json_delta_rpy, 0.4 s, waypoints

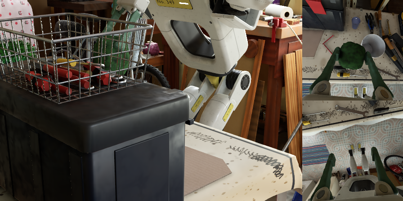R 433 26 283, 0 0 -100, 0 -100 0, 124. L 726 312 247, 58 -5 -81, -9 -100 0, 85. Camera 1551 1405 496, -64 -71 -30, -74 67 -1

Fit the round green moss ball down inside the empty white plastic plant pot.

{"right": {"position": {"x": -0.1, "y": 0.1, "z": 0.0}, "rotation": {"roll": 0.1, "pitch": 0.0, "yaw": 0.0}}, "left": {"position": {"x": 80.4, "y": -138.6, "z": -4.2}, "rotation": {"roll": -0.1, "pitch": -0.3, "yaw": 0.0}, "grip": 0.61}}
